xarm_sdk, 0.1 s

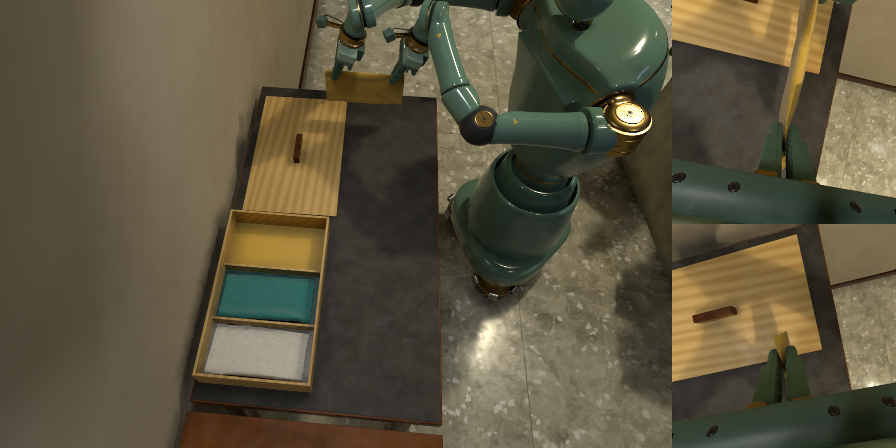R 669 -198 978, 30 -10 -95, -32 -95 0, 7. L 516 -146 978, 35 -11 -93, -32 -95 0, 6. Base. Camera 914 843 1958, -12 -50 -86, -97 23 0
right.set_servo_cartesian([668.9, -197.8, 977.7, -180.0, -18.1, -18.6])
right.set_gripper_position(52)
left.set_servo_cartesian([516.0, -145.7, 977.7, -179.9, -21.6, -18.5])
left.set_gripper_position(48)
base.move(0.0, 0.0, 0.0)

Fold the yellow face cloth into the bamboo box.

right.set_servo_cartesian([674.1, -206.0, 977.5, -180.0, -18.3, -18.6])
right.set_gripper_position(61)
left.set_servo_cartesian([521.5, -153.7, 977.5, -179.9, -21.9, -18.5])
left.set_gripper_position(57)
